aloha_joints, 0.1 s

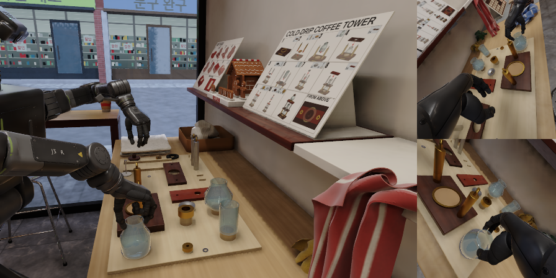R joints 114 47 -123 121 62 -38 48, 447 -118 867, 0 0 -100, 77 64 0, 43, tips 15 17 124, 24 75 125, 6 75 125, -10 40 58, -21 40 53. L joints 112 85 -94 136 89 -62 19, 362 253 973, 0 0 -100, -82 57 0, 30, tips 15 -24 124, 24 -70 125, 6 -69 125, -10 -40 66, -22 -39 60. Torso joints 236. Base. Camera 642 -770 1281, 0 96 -27, 100 1 2
[1.957, 1.487, -1.640, 2.379, 1.551, -1.086, 0.329, 0.32, 0.015, -0.024, 0.124, 0.024, -0.070, 0.125, 0.006, -0.069, 0.125, -0.010, -0.040, 0.066, -0.022, -0.039, 0.060, 1.997, 0.827, -2.148, 2.120, 1.088, -0.667, 0.844, 0.44, 0.015, 0.017, 0.124, 0.024, 0.075, 0.125, 0.006, 0.075, 0.125, -0.010, 0.040, 0.058, -0.021, 0.040, 0.053, 0.236, 0.000, 0.000, 0.000]

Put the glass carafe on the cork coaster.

[1.957, 1.487, -1.640, 2.380, 1.551, -1.085, 0.329, 0.31, 0.016, -0.024, 0.124, 0.024, -0.070, 0.125, 0.006, -0.069, 0.125, -0.010, -0.040, 0.066, -0.021, -0.039, 0.060, 2.059, 0.834, -2.119, 2.170, 1.152, -0.716, 0.846, 0.29, 0.017, 0.035, 0.121, 0.023, 0.065, 0.124, 0.006, 0.065, 0.122, -0.010, 0.041, 0.057, -0.021, 0.040, 0.052, 0.236, 0.000, 0.000, 0.000]
